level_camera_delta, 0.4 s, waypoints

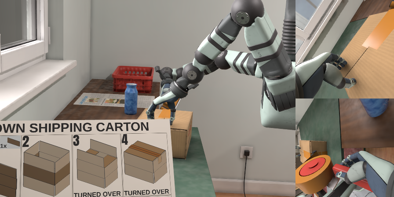R 123 416 1893, 39 -1 -92, -42 89 -18, 16, tips 12 23 104, 19 51 105, 4 51 105, -10 50 99. L 65 397 1448, -1 100 0, 97 1 -24, 47, tips 12 -10 104, 17 -70 105, 4 -70 105, -11 -71 102. Base. Camera 1274, 1 22 98, 100 -4 0

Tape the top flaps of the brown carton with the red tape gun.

R504527486494498487485t506542476i498477489m500491496r501495499 L500503500500500499501t501500500i500500500m500500500r500500500 B500500500
